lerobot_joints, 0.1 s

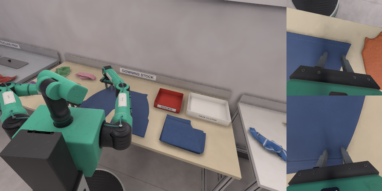R joints 86 -4 -90 28 -92 86 -131, 794 -16 15, 0 0 -100, 28 96 0, 45. L joints 87 47 -94 122 -96 85 -120, 477 178 14, 1 0 -100, 27 96 0, 46. Torso joints 531. Base. Camera -387 -337 901, 78 -1 -62, 4 -100 7
{"right_j1.pos": 86.4, "right_j2.pos": -4.4, "right_j3.pos": -90.2, "right_j4.pos": 28.0, "right_j5.pos": -91.9, "right_j6.pos": 86.4, "right_j7.pos": -131.4, "right_grip.pos": 41, "left_j1.pos": 87.2, "left_j2.pos": 47.0, "left_j3.pos": -94.4, "left_j4.pos": 121.8, "left_j5.pos": -95.9, "left_j6.pos": 85.2, "left_j7.pos": -120.4, "left_grip.pos": 42, "t1.pos": 530.8, "forward.pos": 0.0, "left.pos": 0.0, "turn_left.pos": 0.0}

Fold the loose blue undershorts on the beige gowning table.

{"right_j1.pos": 86.3, "right_j2.pos": -4.3, "right_j3.pos": -90.2, "right_j4.pos": 28.1, "right_j5.pos": -91.9, "right_j6.pos": 86.4, "right_j7.pos": -131.5, "right_grip.pos": 36, "left_j1.pos": 86.8, "left_j2.pos": 46.8, "left_j3.pos": -94.6, "left_j4.pos": 121.6, "left_j5.pos": -96.2, "left_j6.pos": 84.9, "left_j7.pos": -120.4, "left_grip.pos": 36, "t1.pos": 530.3, "forward.pos": 0.0, "left.pos": 0.0, "turn_left.pos": 0.0}
